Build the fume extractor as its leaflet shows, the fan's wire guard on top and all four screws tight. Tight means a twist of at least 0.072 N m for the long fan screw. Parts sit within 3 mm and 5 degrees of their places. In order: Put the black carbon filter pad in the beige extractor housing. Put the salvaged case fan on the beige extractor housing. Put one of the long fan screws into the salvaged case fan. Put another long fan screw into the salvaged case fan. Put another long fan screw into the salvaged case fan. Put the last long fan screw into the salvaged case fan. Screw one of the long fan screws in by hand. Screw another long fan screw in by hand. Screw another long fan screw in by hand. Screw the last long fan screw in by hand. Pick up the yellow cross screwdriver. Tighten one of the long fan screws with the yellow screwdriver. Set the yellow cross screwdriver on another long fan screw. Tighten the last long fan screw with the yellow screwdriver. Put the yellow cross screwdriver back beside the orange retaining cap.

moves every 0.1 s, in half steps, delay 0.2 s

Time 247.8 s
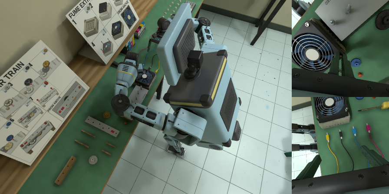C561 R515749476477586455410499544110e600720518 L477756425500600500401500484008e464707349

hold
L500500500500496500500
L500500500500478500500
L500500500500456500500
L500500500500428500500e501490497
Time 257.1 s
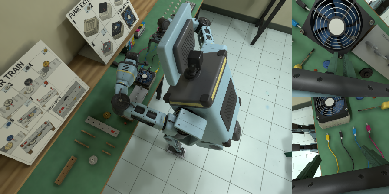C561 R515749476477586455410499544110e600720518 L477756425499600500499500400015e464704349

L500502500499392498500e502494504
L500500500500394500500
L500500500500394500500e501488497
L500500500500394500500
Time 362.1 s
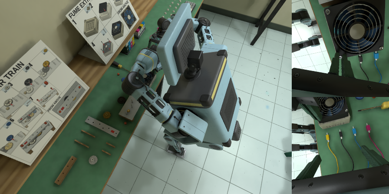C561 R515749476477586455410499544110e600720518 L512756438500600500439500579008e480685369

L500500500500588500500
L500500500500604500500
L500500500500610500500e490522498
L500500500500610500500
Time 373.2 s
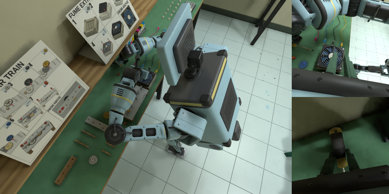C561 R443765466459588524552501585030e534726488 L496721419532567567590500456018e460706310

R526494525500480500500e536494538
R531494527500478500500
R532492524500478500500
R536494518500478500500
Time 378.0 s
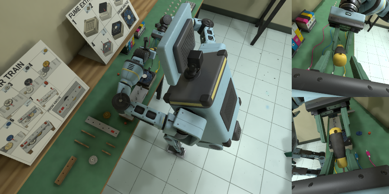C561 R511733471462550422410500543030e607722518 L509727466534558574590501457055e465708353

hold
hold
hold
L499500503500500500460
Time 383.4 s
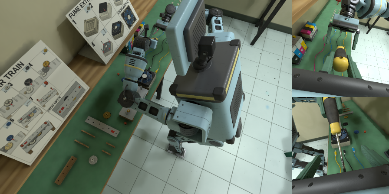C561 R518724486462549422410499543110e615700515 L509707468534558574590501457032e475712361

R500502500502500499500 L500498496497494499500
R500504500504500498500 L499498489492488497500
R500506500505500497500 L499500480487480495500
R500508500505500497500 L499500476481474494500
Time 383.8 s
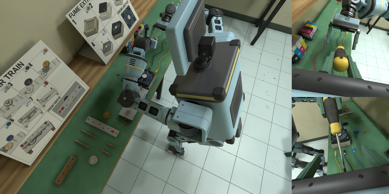C561 R518724486462550422410499543110e615700515 L509707468534558574591501458032e475711361

R500510500505502497500 L498498474479470493500
R500510500507502496500 L498498474480470492500
R500510500507500496500 L498500474480470492500
R500510500507500496500 L499500476480472492500
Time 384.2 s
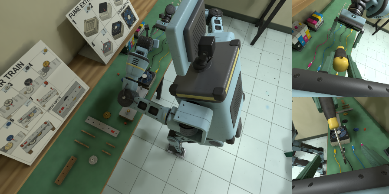C561 R518726486463554424410499543110e614700515 L509706463523567571597492477032e474707360

R499510498507500496500 L498498477479472493500
R500512496507500496500 L499500476479470493500
R497516488507500496500 L502502477481470494500
R492518484509500496500 L503502479481472494500
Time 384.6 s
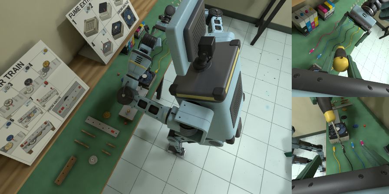C561 R518728486464559427410499543110e614700516 L508706458512576564599485500032e473702361

R490520480511500495500 L504502480480472492500
R490520480513500494500 L504504480479470493500
R491520478513500494500 L504504480479470493500
R491520478511500495500 L504502480480472492500
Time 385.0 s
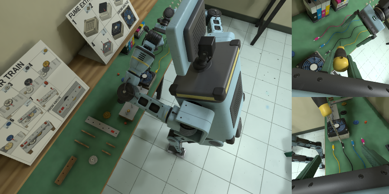C561 R517732483466564431410499543110e612701516 L509707453503584554595481524032e474697364

R491520478511500495500 L504504480480472492500
R490520476511500495500 L506504479480470492500e508466512
R489522477511500495500 L504504480479470494500e504454505
R491522478513500494500 L502504481479472494500e503454501
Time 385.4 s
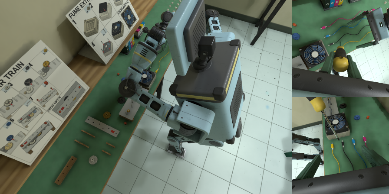C561 R515736478469571437410499543110e608702516 L510708449498591541586481547032e477694367

R491522478513500494500e479502502 L504504480480472492500e505456502
R490522476511500495500 L504504480480470492500e508454503
R489520477512500497500 L504502480480470492500e508454503
R491524478513500494500 L504506480480470492500e508464503
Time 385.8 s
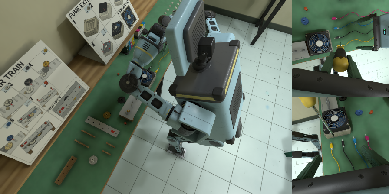C561 R513741473473578443410500543110e604704516 L511709444496597525573486567032e478684368

R491520478513500494500e485498501 L504502480480472492500e510464502
R489518478511500495500e474506497 L505500482481472494500e513462500
R493522481509500496500e477512498 L503506483484476494500e510474502
R496514487507500496500 L501502488489484496500e506480499
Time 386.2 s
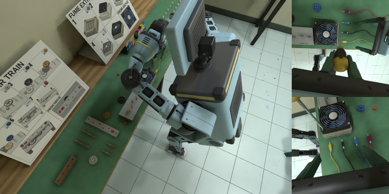C561 R511745469475583450410499543110e598704516 L511710441497599512557492582032e480675368

L502500495495492498500
L501500497
hold
R500500500
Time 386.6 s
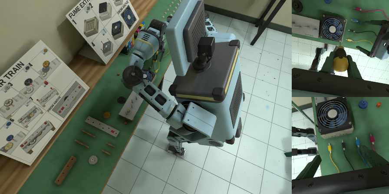C561 R509749465478586455410499543110e594706516 L512711438500600501544499590032e481671368

hold
L500502500500496500500
L500506500500488500500
L500510500500482500500
L500512500499478498500
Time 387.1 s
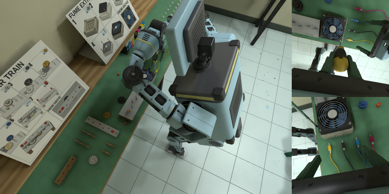C561 R509748465478586455410499543110e594706516 L512711438500600501543499590032e481671368

L500512500499476498500
L500512500500476500500
L500510500501482502500
L502508499500486500500
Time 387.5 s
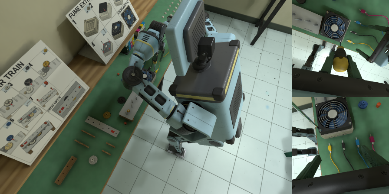C561 R509749465478586455410499543110e594706516 L512713438500600500528500596032e481672368

hold
hold
hold
L501500502
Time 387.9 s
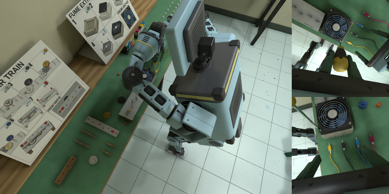C561 R509748465478586455410499543110e594706516 L512715437500600500518500598032e480673368

L499500503
L499502503
L500504500
L500506500
L500506500
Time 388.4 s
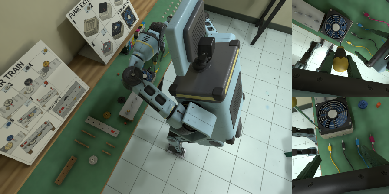C561 R509748465478586455410499543110e594706516 L512715438500600500518500598032e480673368

L500506500
hold
hold
L500506500500508500500
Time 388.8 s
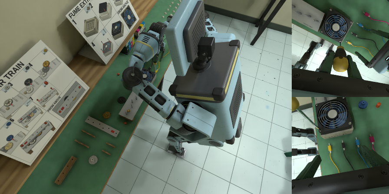C561 R509748465478586455410499543110e594706516 L512716438500600500518500598032e480674368

L500506500500514500500
hold
L500506500500504500500
hold
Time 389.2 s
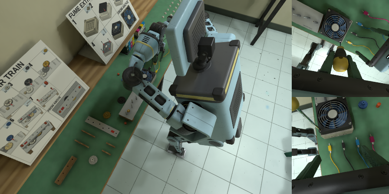C561 R509748465478586455410499543110e594706516 L512716438500600500523500597032e480674368

hold
L498506501500512500500
L498506501500520500500
L500506500500514500500
hold
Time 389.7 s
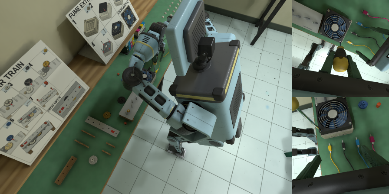C561 R509748465478586455410499543110e594706516 L512716438500600500527500596032e480674368

hold
L498506501500502500500
hold
L500506500500504500500
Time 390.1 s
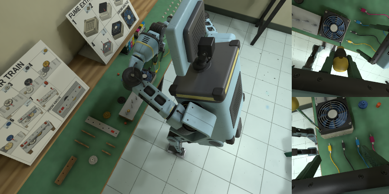C561 R509748465478586455410499543110e594706516 L512716438500600500532500595032e480674368

L501506502501512502500
L501506502500518500500
L499506503500514500500
hold
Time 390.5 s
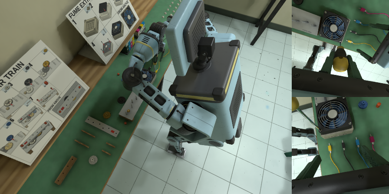C561 R509748465478586455410499543110e594706516 L512716438500600500535500594032e480675369

hold
L500506500500512500500e498498496
L500506500500520500500
hold
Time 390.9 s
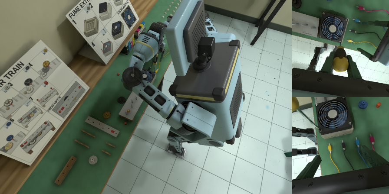C561 R509748465478586455410499543110e594706516 L512716438500600500540500591032e480675369

L500506500500506500500
hold
hold
L498506501500512500500
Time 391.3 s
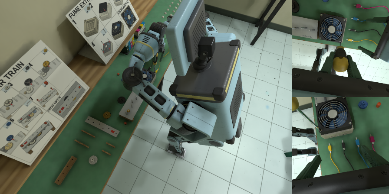C561 R509749465478586455410499543110e594706516 L512716438500600500548500588032e480674369

L500506500500520500500
L500506500500516500500
hold
hold
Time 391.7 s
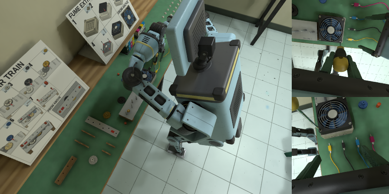C561 R509748465478586455410499543110e594706516 L512716438500600500555500584032e480675369

L500506500500512500500
L500506500500520500500
L500506500500516500500
hold
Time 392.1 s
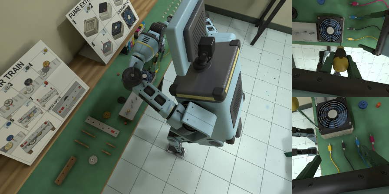C561 R509748465478586455410499543110e594706516 L512716438500600500559500581032e480675369

hold
L501506502500514500500
L501504502500524500500
L501504502500520500500
